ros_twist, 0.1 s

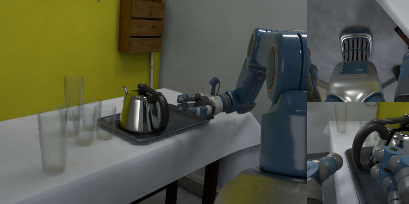R 154 -640 89, 89 45 -1, 45 -89 1, 38, tips 0 -31 116, 15 30 117, -15 30 117. L 514 -47 361, 0 0 -100, 0 -100 0, 115, tips 0 72 116, 15 -71 117, -15 -71 117. Camera 276 328 387, -2 -96 -28, -100 0 5

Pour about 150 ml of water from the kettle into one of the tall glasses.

right_twist: {linear: {x: 0.084, y: 0.041, z: -0.050}, angular: {x: -0.01, y: 0.09, z: 0.18}}
right_gripper: {position: 0.039}
right_thumb: {thumb_x: 0.000, thumb_y: 0.000, thumb_z: 0.000}
right_index: {index_x: 0.000, index_y: 0.000, index_z: 0.000}
right_middle: {middle_x: 0.000, middle_y: 0.000, middle_z: 0.000}
left_twist: {linear: {x: 0.000, y: 0.000, z: 0.000}, angular: {x: 0.00, y: 0.00, z: 0.00}}
left_gripper: {position: 0.115}
left_thumb: {thumb_x: 0.000, thumb_y: 0.000, thumb_z: 0.000}
left_index: {index_x: 0.000, index_y: 0.000, index_z: 0.000}
left_middle: {middle_x: 0.000, middle_y: 0.000, middle_z: 0.000}
